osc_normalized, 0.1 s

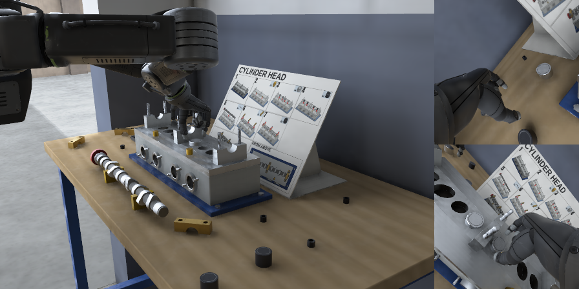R 517 -27 127, 0 0 -100, 99 14 0, 28, tips 13 11 104, 13 67 105, 6 36 62, -9 33 54, -18 33 48. L 656 313 73, 0 0 -100, -97 25 0, 36, tips 12 -6 104, 13 -72 105, 5 -36 62, -8 -34 55, -18 -33 50. Base. Camera 4 -1003 442, 49 82 -30, 85 -52 -3

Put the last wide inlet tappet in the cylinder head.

[0.017, 0.028, 0.122, 0.000, 0.000, 0.007, 0.11, 0.001, -0.008, 0.000, 0.000, 0.007, 0.000, 0.000, 0.000, 0.000, 0.000, 0.000, 0.006, 0.000, 0.000, 0.000, 0.000, 0.000, 0.000, 0.000, 0.000, 0.000, 0.11, 0.000, 0.000, 0.000, 0.000, 0.000, 0.000, 0.000, 0.000, 0.000, 0.000, 0.000, 0.000, 0.000, 0.000, 0.000, 0.000, 0.000, 0.000]
